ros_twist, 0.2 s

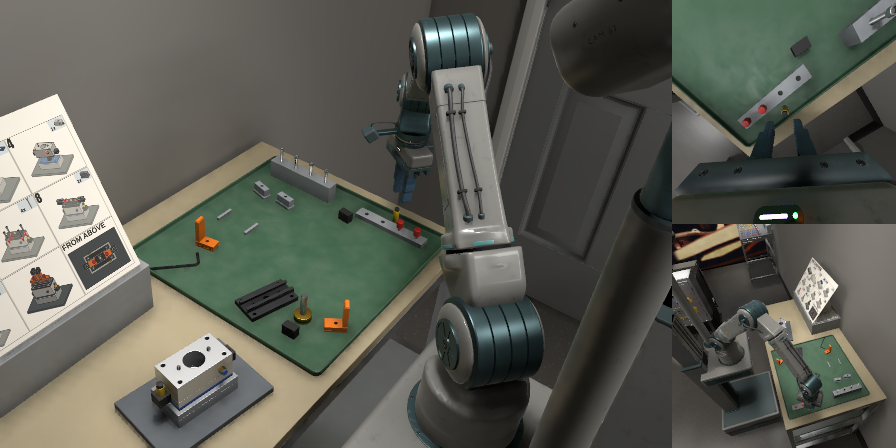R 420 -425 83, 0 0 -100, 82 -57 0, 26. Base. Camera -101 662 922, 41 -67 -62, -81 -58 8

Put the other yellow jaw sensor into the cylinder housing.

twist: {linear: {x: 0.001, y: -0.003, z: -0.015}, angular: {x: 0.00, y: 0.00, z: 0.00}}
gripper: {position: 0.026}
cmd_vel: {linear: {x: 0.000, y: 0.000}, angular: {z: 0.00}}
